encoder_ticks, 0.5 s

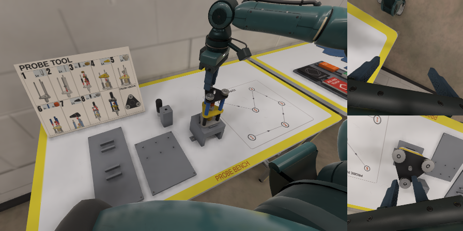R joints 109 63 -107 98 98 -89 4, 462 -346 1040, 0 0 -100, -50 86 0, 31. L joints 93 96 -99 136 -94 86 -123, 278 360 967, 0 -1 -100, -29 96 0, 110. Torso joints 426. Base. Head -26 46. Camera 102 -35 1356, 63 -30 -72, -43 -90 0
3293,2763,832,3164,3168,1033,2090,31,3104,3142,923,3597,974,3024,649,110,426,0,0,2048,1755,2568

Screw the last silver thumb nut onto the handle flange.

3264,2768,862,3164,3156,1027,1427,31,3100,3141,918,3597,968,3018,650,110,430,0,0,2048,1755,2568
